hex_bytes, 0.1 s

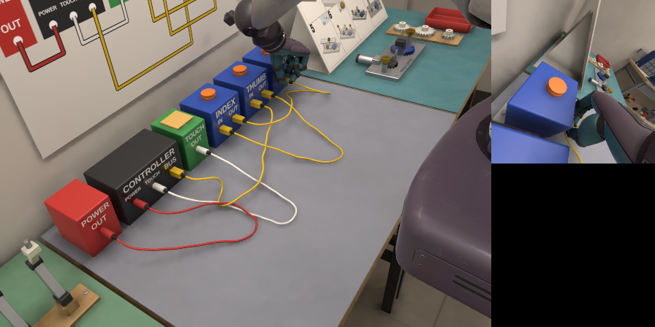R 58 546 973, 1 100 4, 71 -3 71, 8, tips 13 35 124, 23 58 126, 6 58 125, -10 43 56, -22 42 51. Base. Camera 1394, -5 64 77, 100 8 0

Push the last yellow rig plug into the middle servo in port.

80F7F47FF800800800FFF800800800800800800800800800800800800800800800800800800
